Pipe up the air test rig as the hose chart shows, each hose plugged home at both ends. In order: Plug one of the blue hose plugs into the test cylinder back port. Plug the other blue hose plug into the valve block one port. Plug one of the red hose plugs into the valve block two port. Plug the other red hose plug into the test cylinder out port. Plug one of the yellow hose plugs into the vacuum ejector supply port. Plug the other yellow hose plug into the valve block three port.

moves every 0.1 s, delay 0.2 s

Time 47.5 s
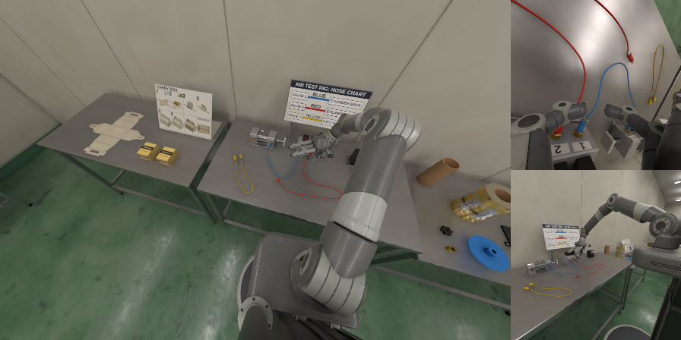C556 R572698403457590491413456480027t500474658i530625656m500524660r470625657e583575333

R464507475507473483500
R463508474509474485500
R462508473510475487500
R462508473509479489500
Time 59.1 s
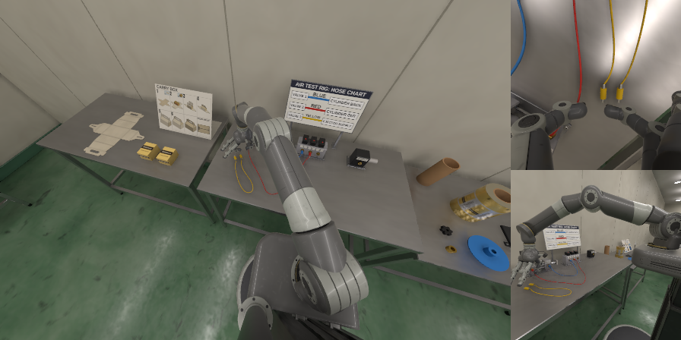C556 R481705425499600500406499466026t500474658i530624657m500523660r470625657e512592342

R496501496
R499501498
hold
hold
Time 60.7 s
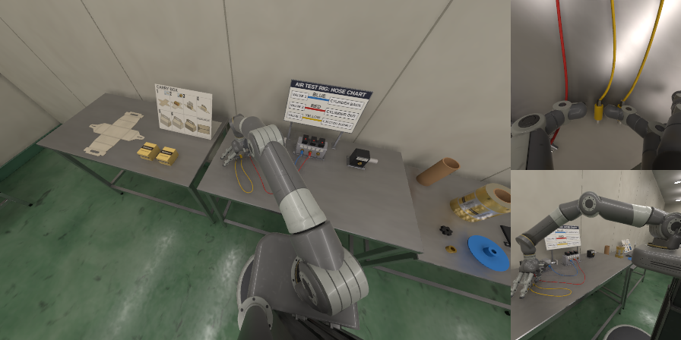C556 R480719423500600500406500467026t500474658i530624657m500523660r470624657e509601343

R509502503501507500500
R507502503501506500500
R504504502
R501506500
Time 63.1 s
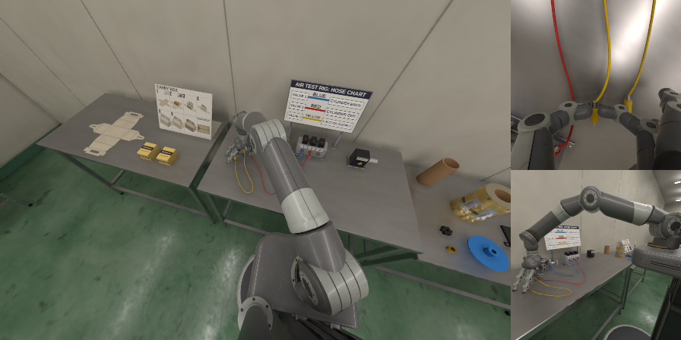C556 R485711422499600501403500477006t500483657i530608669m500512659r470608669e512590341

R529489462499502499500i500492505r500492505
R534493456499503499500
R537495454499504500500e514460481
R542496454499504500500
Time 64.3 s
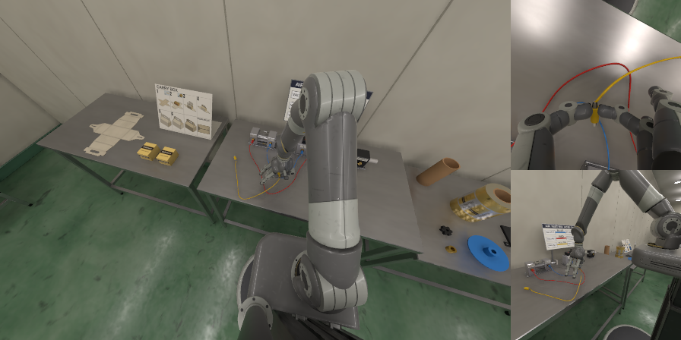C556 R540703372499600500400499496006t500483657i530598675m500512659r470598676e539548323

R558501478500506499500
R560501481500506499500
R560502483499506500500
R560502488499506500500
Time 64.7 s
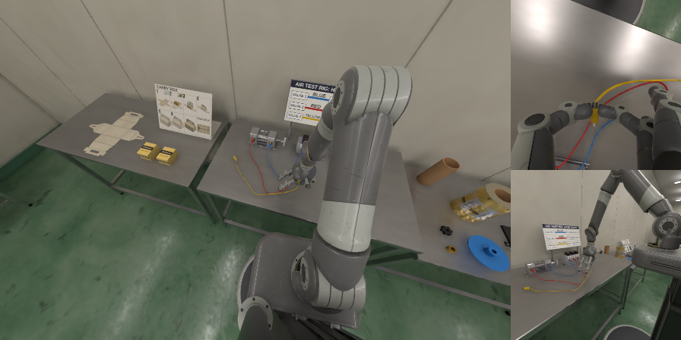C556 R566703362500600500400500506006t500483657i530598675m500512659r470598676e555546319

R562502493500506499500e531506497
R562502498500506499500e530508499
R561502502500506499500e532512500
R561503509500506500500e531516502
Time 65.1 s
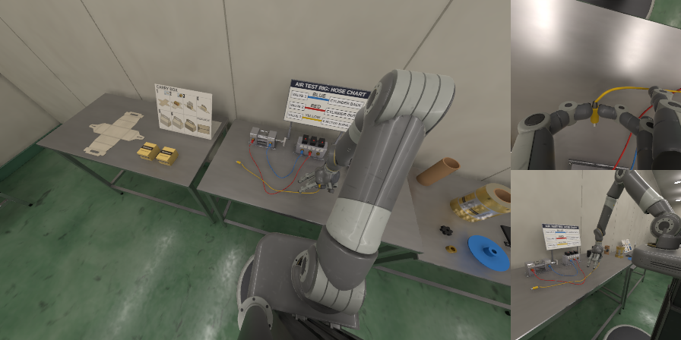C556 R593704359500600500401500515006t500483657i530598675m500512659r470598676e571548318

R560503516500505500500e528520505
R558503521500504499500e526523508
R556504525500504499500e525527509
R556504528500504499500e525531510
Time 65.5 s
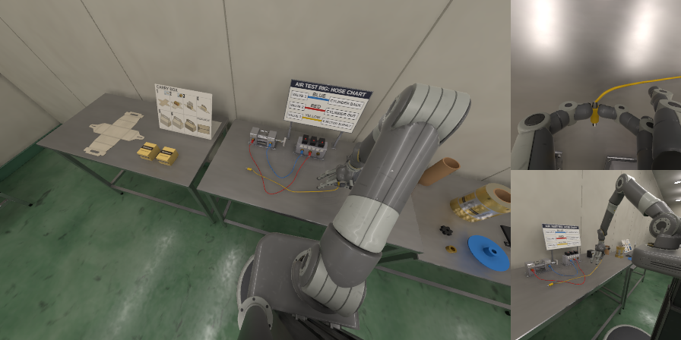C556 R620706365500600499403500522006t500483657i530598675m500512659r470598676e584557319

R555504529501503499500e524533510
R551503528501502499500e522534510
R547504526501502499500e521537510
R535505527e515535510
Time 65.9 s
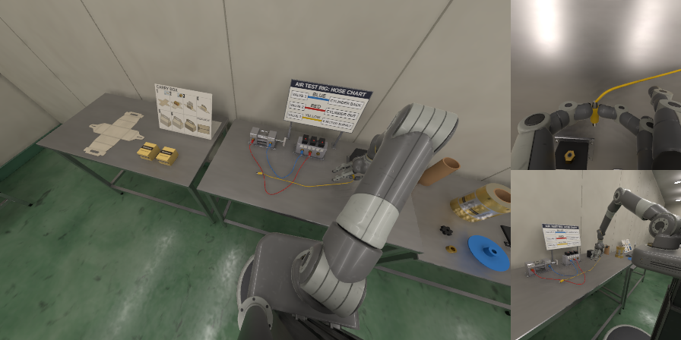C556 R644707377500600499404500527006t500483657i530598675m500512659r470598676e595572324

R521507526501501499500e509531510
R510506522e504524509
R504504515e501515506
R502501507e500506503
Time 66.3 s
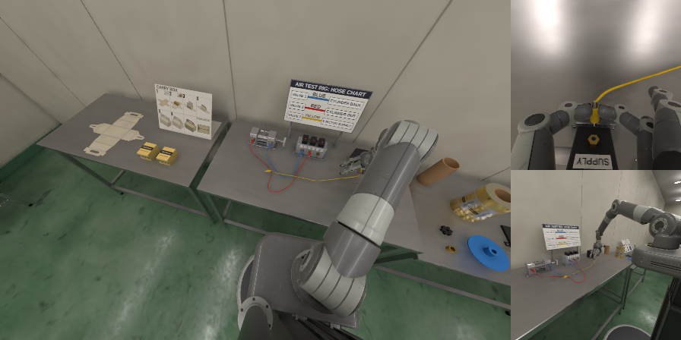C556 R655710388500600499404500529006t500483657i530598675m500512659r470598676e600586328

R501500502e500501501
hold
R499500500
hold
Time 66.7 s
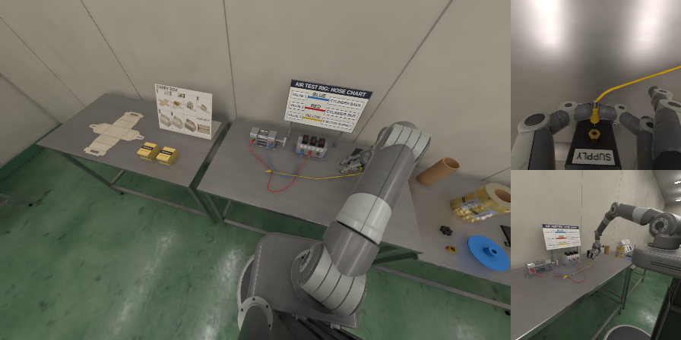C556 R656710390500600500404501529006t500483657i530598675m500512659r470598676e600588329

Ri500510494r500510494
Ri500518489r500517489
R500500500500500501500i500518488r500518488
Ri500516488r500517487
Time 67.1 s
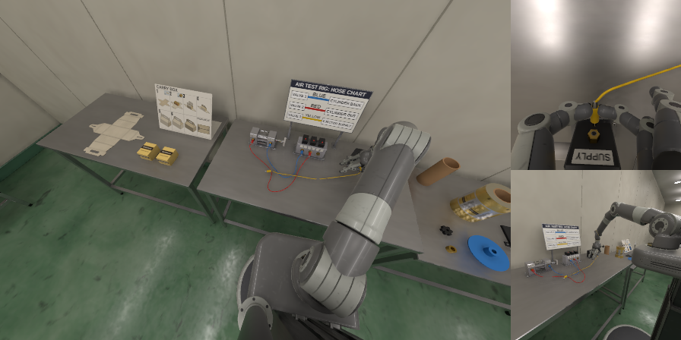C556 R656710390501600500404501529006t500483657i530607671m500512659r470605671e600588329

Rm500470479r500515488
Ri500507494
Ri500507494
Ri500507494r500501499
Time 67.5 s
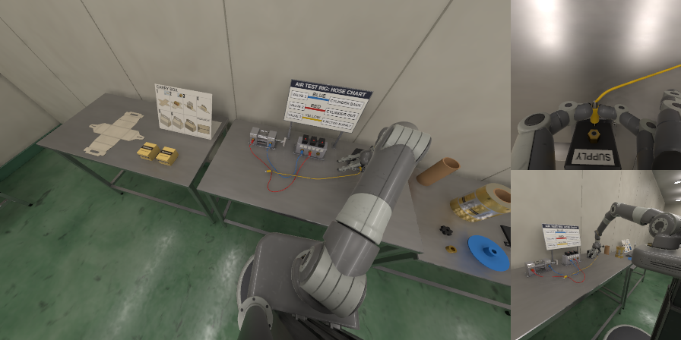C556 R656710390500600500404500529006t500483657i530618663m500512659r470625657e600588329

hold
hold
R501499502
R501499505
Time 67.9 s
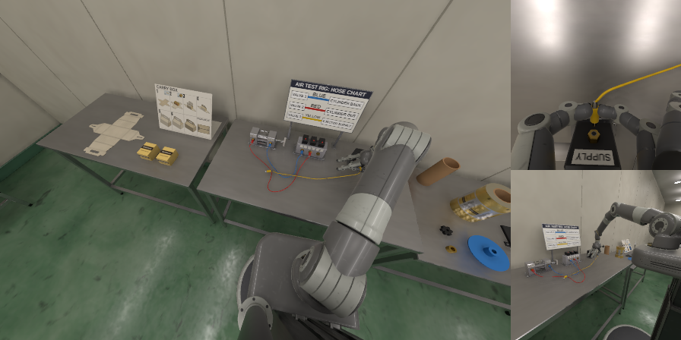C556 R656710390500600500404500529006t500483657i530624657m500512659r470626656e600588329

R502499507499501500500
R502500508
R502500507
R502499506
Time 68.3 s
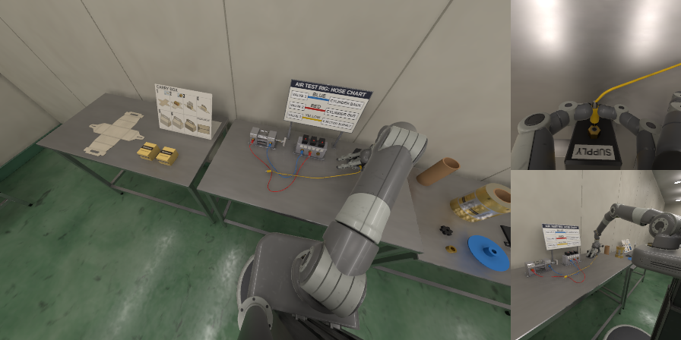C556 R657710393500600499404500530006t500483657i530625657m500512659r470626656e600591330

R502500505
R501500505
R501499506
R502499508
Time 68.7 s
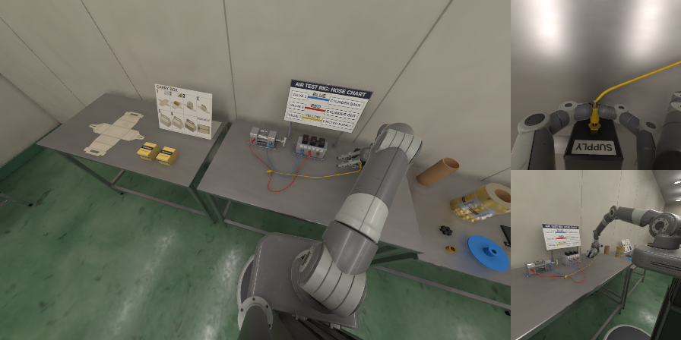C556 R657710395500600499404500530006t500483657i530625657m500512659r470626656e601594331

R502499509
R502498509
R502498511
R503498512
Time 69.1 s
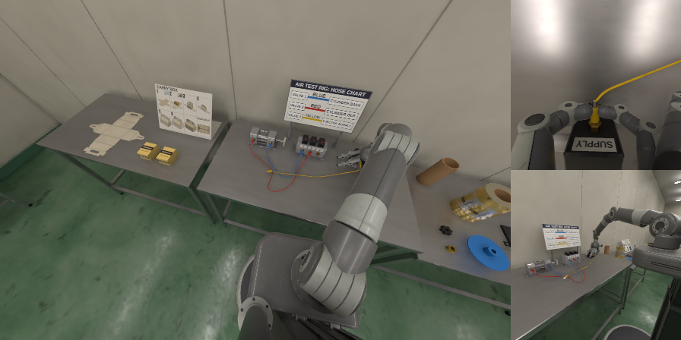C556 R658710397499600499405500530006t500483657i530625657m500512659r470626656e601596332

R502499510
R502498509
hold
hold
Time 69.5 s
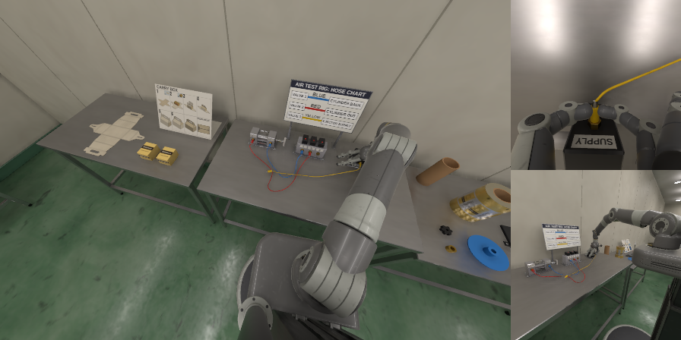C556 R658710398499600499405500530006t500483657i530625657m500512660r470626656e601598332

R501499503
R500499498
R500499498
hold
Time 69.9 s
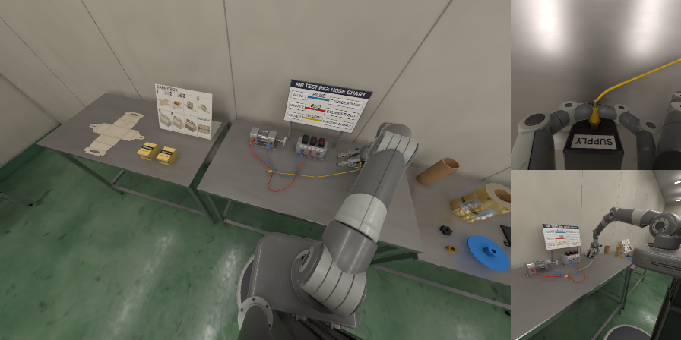C556 R658710397500600499404500530006t500483657i530625657m500512660r470626656e601596331

hold
hold
R499500499t500514492i500501499m500476485
Rt500505498m500491496
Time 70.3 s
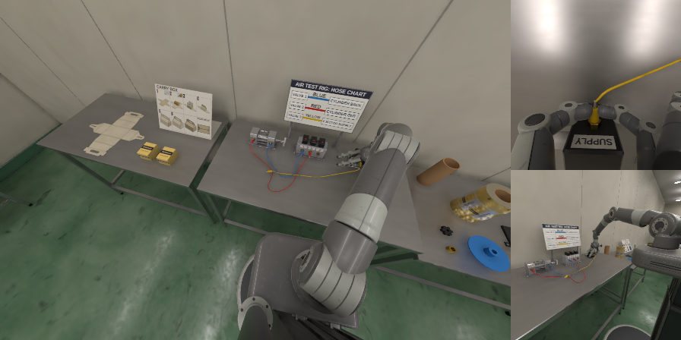C556 R658710397500600499404500530006t500483657i530625657m500512660r470626656e601596331

Rt500499500i500499500m500500501
Rt500498500m500501500
Rt500497499i500501499m500502499
Rt500496499m500503499
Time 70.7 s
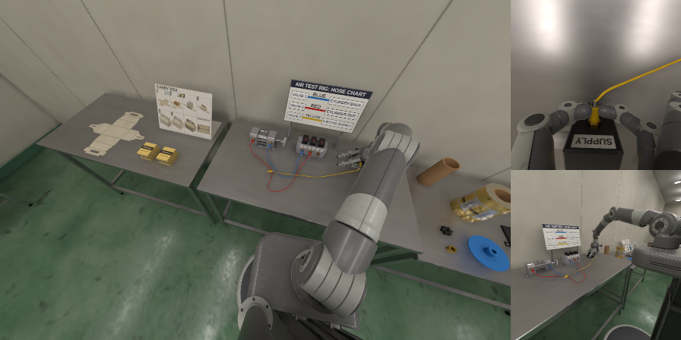C556 R658710397500600499404500529010t500481658i530621660m500514661r470626656e601596331

Rt500491500m500510499r500499501
Rt500493500m500511499
Rt500497500m500507500
Rm500502500
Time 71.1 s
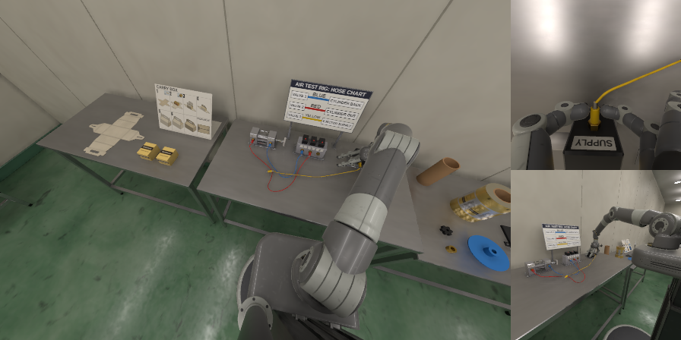C556 R658710397500600499404500529024t500474657i530623659m500522660r470625656e601595331

R500499500
R500494499t500500501
R498489496t500500501
R494482488500498500500
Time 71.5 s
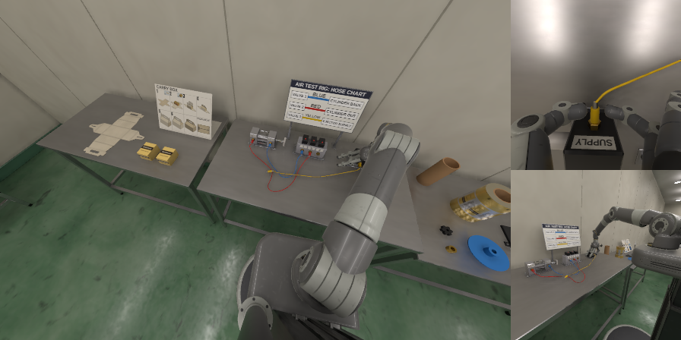C556 R658709396500600499404500529027t500474657i530623659m500524660r470625657e600595331

R487478482500494500500
R469483485500489500500
R451492493500484500500
R442499500499479500500
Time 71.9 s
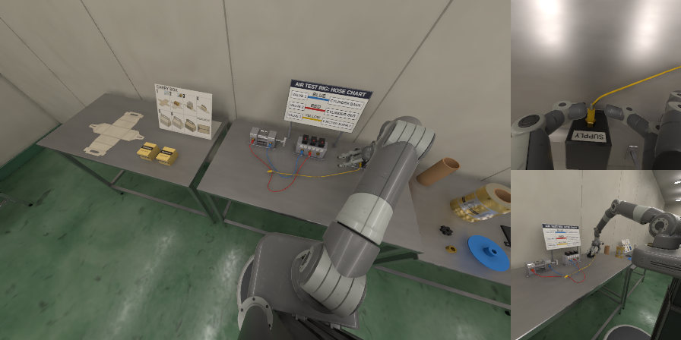C556 R650701391500600500402500520027t500474658i530623659m500524660r470625657e597579327

R442502502499476500500e475478502
R443502502499474500500e477481502
R445502501500473500500e480484501
R446502502500472501500
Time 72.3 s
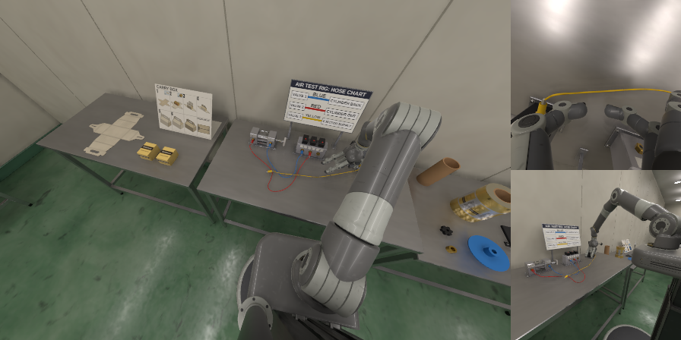C556 R625702391501600500401501484027t500474658i530623659m500524660r470625657e586568327

R447503502499471501500
R447502502499470501500
R447502502500470501500
R447502502500470501500
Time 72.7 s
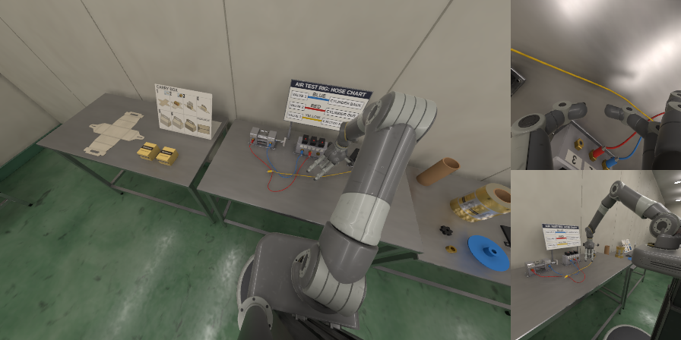C556 R601703392501600500419500442027t500474658i530623659m500524660r470625657e579562327

R447503501500470500500e496497500
R446502502500471500500e501500499
R447502503500472501500e500503502
R446502502500473501500e493503505
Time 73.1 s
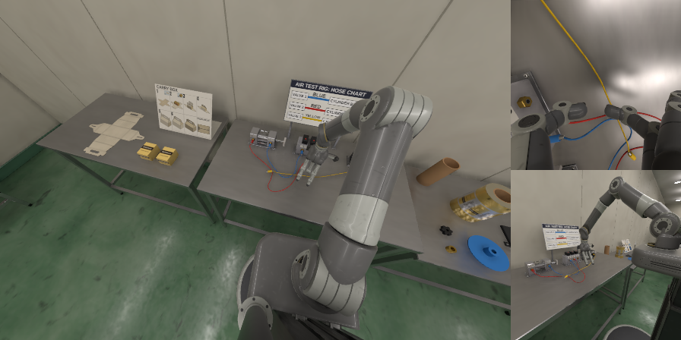C556 R577704393501600500454501411027t500474658i530623659m500524660r470625657e576561327

R444502502500474500500e492505507
R442503502500476500500
R442503502500478501500
R444503502500483501500
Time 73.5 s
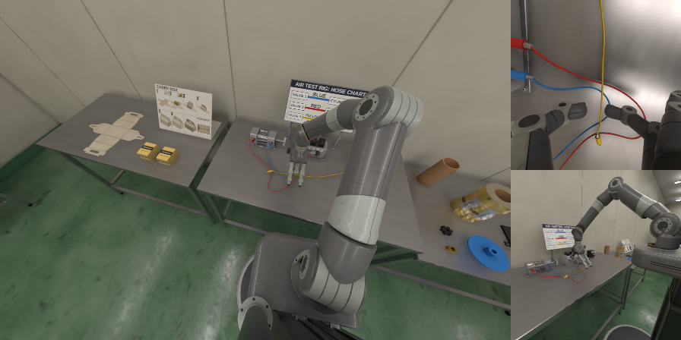C556 R552705394501600500493500400027t500474658i530623659m500524660r470625657e571562330

R449502502500488500500
R458502501500492500500
R467501501500496500500
R479500501
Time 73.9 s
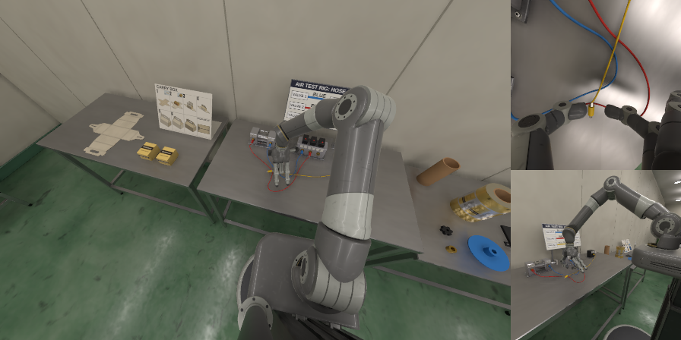C556 R530706394501600500514500401027t500474658i530623659m500524660r470625657e561565334

R488500500500500501500
R495501500
R498500500
hold
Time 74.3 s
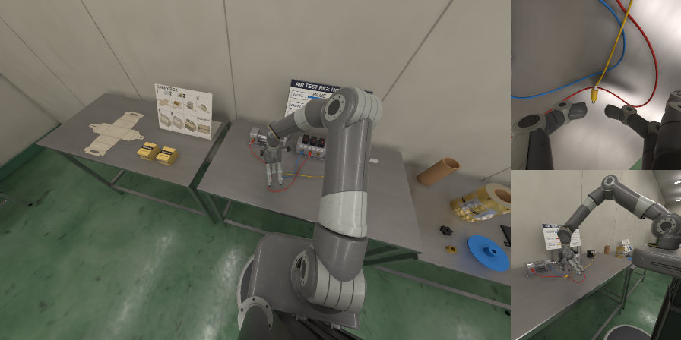C556 R523706395500600500515500401027t500474658i530623659m500524660r470625657e558566336

R500500500
hold
hold
R499503500
R497507499500501500500
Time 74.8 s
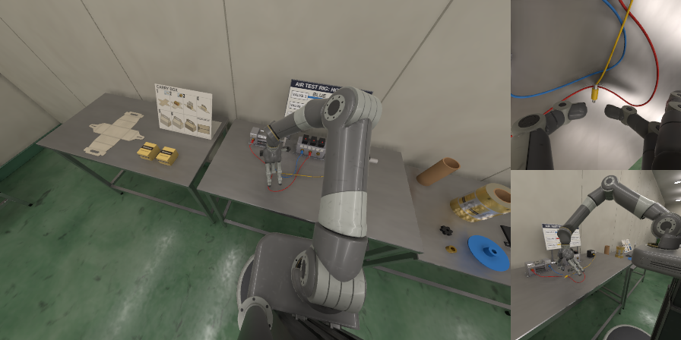C556 R523706395500600500515500401027t500474658i530623659m500524660r470625657e558566336

R495511499500502500500
R493514499500503500500
R494515499500504500500
R496515500500503500500
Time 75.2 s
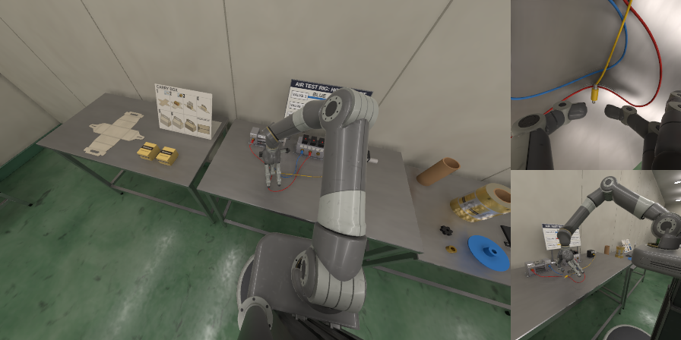C556 R521710394500600500513500401027t500474658i530623659m500524660r470625657e556569338

R498516500
R500516500
R504514500
R508510501501501500500
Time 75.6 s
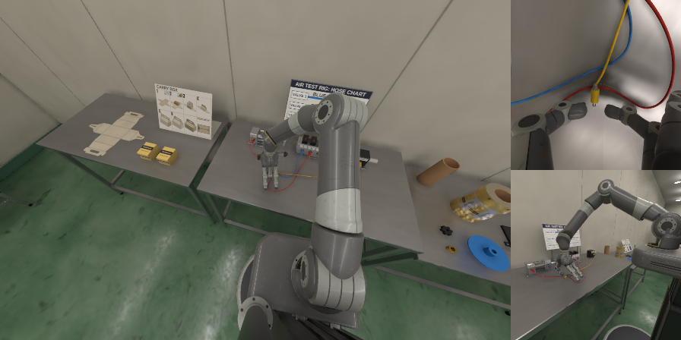C556 R520717394500600499510499400027t500474658i530623659m500524660r470625657e554574341

R511506500
R511502500
R508501500
R505501500
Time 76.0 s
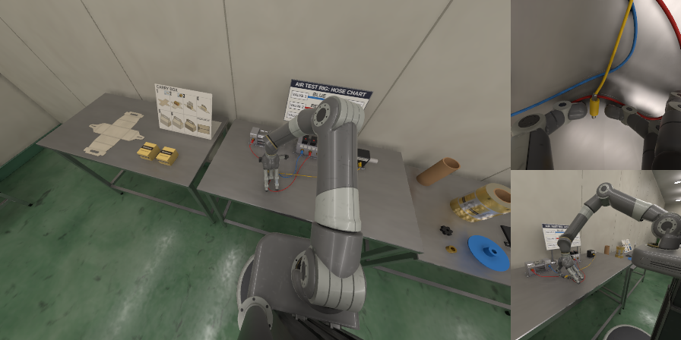C556 R523721395500600500509500400026t500474658i530623659m500524660r470625657e556575341

Rm500499501
hold
R501501500
hold
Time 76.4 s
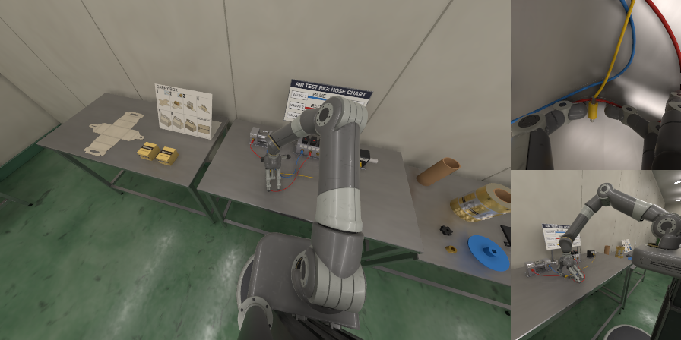C556 R525721395500600500509500400026t500474658i530623659m500524660r470625657e557575341

hold
R504501500t500505500i500502498m500495500
R507501501
R506501500
Rt500503500m500496500
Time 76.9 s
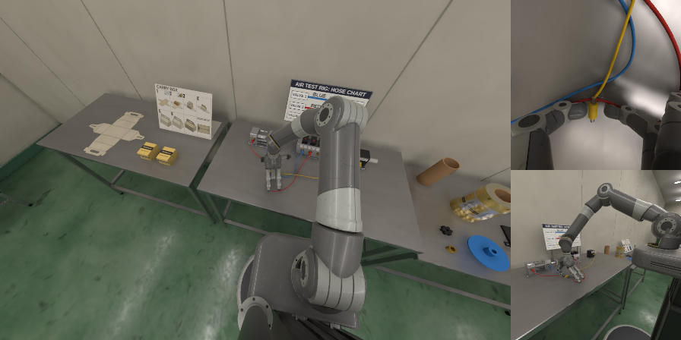C556 R526721395500600500509500400021t500476658i530623659m500521660r470625657e558575341

Rt500503500m500496500
Rt500503500m500496500
Rt500504500m500496500
Rt500499500m500500501
